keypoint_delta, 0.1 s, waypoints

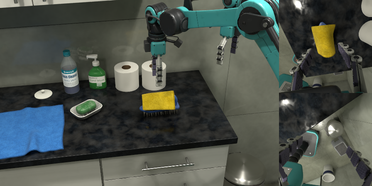R 349 675 1319, 0 100 0, 61 0 79, 116. L 50 674 1174, 0 100 0, -13 0 99, 71. Camera 845, -1 54 84, 100 3 0

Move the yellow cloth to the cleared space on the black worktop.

R500500499499499501499499501 L502516499500500500499500500
